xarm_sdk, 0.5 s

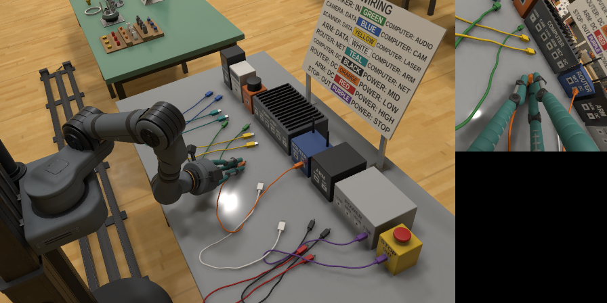R 573 6 20, 84 33 -43, 40 15 91, 16. Base. Camera 241 -908 963, 23 70 -67, 90 -42 -12
arm.set_servo_cartesian([573.1, 5.5, 19.9, 115.2, -0.1, 111.3])
arm.set_gripper_position(104)
base.move(0.0, 0.0, 0.0)

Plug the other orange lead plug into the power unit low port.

arm.set_servo_cartesian([581.2, -22.6, 70.4, 115.0, -0.2, 110.2])
arm.set_gripper_position(44)
base.move(0.0, -0.1, 0.0)
